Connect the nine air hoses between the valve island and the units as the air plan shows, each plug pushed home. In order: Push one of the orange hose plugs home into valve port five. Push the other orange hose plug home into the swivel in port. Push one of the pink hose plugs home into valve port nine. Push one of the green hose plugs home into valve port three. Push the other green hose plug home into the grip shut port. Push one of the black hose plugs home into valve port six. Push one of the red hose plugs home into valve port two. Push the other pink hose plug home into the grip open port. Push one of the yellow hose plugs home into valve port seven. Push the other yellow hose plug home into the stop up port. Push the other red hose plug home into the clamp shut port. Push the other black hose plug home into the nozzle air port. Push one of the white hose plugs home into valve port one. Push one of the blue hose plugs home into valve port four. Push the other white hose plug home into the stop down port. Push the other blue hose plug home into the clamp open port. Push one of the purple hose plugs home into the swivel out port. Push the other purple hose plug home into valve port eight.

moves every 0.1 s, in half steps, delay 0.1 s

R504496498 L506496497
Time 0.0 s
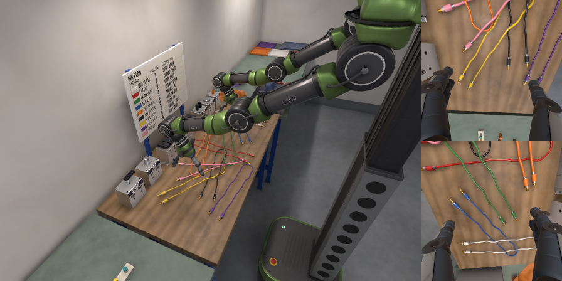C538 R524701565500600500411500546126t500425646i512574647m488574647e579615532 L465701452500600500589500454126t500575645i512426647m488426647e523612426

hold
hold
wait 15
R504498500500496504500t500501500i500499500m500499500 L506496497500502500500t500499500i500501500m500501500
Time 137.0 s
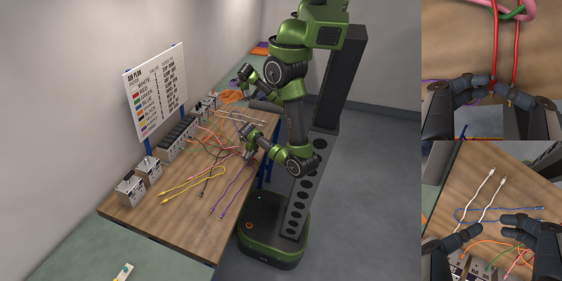C538 R552692602517598503518500402026t500478629i512521630m488521630e616679558 L547738504490599490570514570007t500512628i512488629m488488629e584670424

L502504498t500498501i500501501m500502501
L506542487t500497502i500503502m500503502
Lm500504501
Lt500496501i500504501m500504501
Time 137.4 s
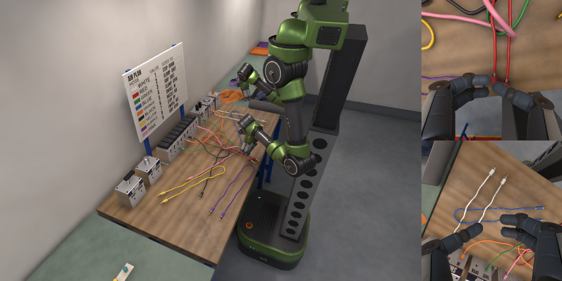C538 R552692602517599503518500402026t500478629i512521630m488521630e616679558 L546732506490599490570514570003t500509629i512489630m488490630e583671425

Li500505500m500505500
Lt500497498i500502499m500502499
L505504495505498495500t500500498i500499499m500499499
L510508487514498486500t500507499i500494499m500494499
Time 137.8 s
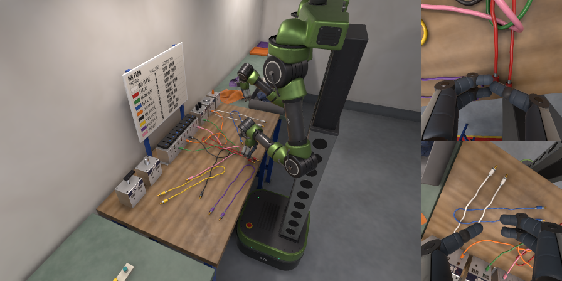C538 R552692602517599503518500402026t500478629i512521630m488521630e616679557 L547734506490599490570514570000t500505630i512494631m488494631e584670425

L512520482518496484500t500512500i500490500m500490500
L512532484518496484500t500512501i500491501m500490501
L509538491
L505536495
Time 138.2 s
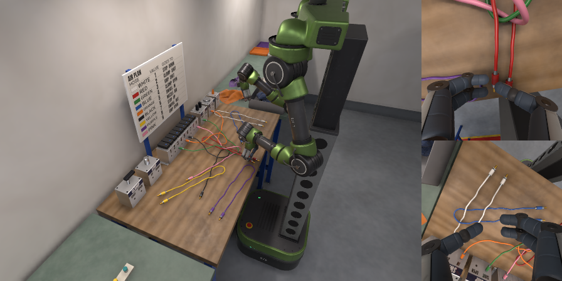C538 R552692602517599503518500402026t500478629i512521630m488521630e616679558 L548736504498600498569503572012t500515629i512486630m488486630e590669425

L502526498
Li500499500
hold
hold
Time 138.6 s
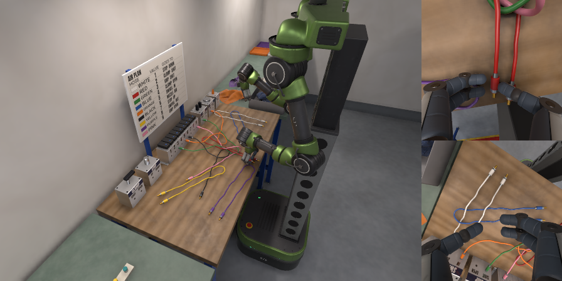C538 R552692602517599503518500402026t500478629i512521630m488521630e616679557 L549741503500600500569500572018t500518629i512483631m488483631e592668426

hold
L502502498
L500506498
L497506494
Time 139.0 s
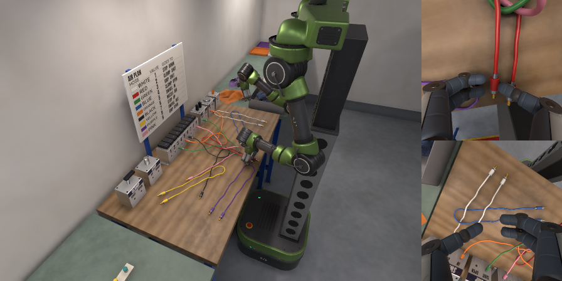C538 R552692602517599503518500402026t500478629i512521630m488521630e616679557 L549741503500600500569500572019t500518629i512483631m488483631e592669426

L493504491
L490500487
L488500485
L491500489
